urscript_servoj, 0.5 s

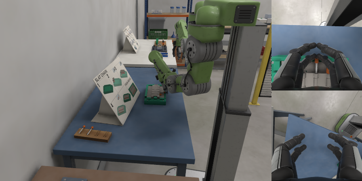R joints 76 13 76 24 118 150 -78, 206 -686 164, 0 0 -100, -51 86 0, 64, tips 18 -40 147, 18 40 147, -18 40 147, -18 -40 147. L joints -59 8 48 52 136 156 97, 235 -231 55, -39 -5 -92, -12 99 0, 0, tips 18 6 146, 18 -8 146, -18 -7 147, -18 7 148. Torso joints 732. Base. Camera 149 1077 672, 22 -88 -43, -97 -23 -2
servoj([1.3213, 0.2347, 1.3227, 0.4271, 2.0625, 2.6248, -1.3644]) # right
rq_move(126) # right
set_thumb([0.018, -0.040, 0.147]) # right
set_index([0.018, 0.040, 0.147]) # right
set_middle([-0.018, 0.040, 0.147]) # right
set_ring([-0.018, -0.040, 0.147]) # right
servoj([-1.0262, 0.1424, 0.8320, 0.9105, 2.3737, 2.7296, 1.6965]) # left
rq_move(255) # left
set_thumb([0.018, 0.006, 0.146]) # left
set_index([0.018, -0.008, 0.146]) # left
set_middle([-0.018, -0.007, 0.147]) # left
set_ring([-0.018, 0.007, 0.148]) # left
set_torso([0.732])
set_base([0.000, 0.000, 0.0000])

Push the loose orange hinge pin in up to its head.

servoj([-0.9950, 0.1657, 0.8462, 0.8662, 2.3537, 2.7445, 1.6492]) # left
rq_move(254) # left
set_thumb([0.018, 0.002, 0.145]) # left
set_index([0.018, -0.002, 0.145]) # left
set_middle([-0.018, 0.001, 0.144]) # left
set_ring([-0.018, -0.001, 0.145]) # left
set_base([0.000, 0.000, 0.0002])
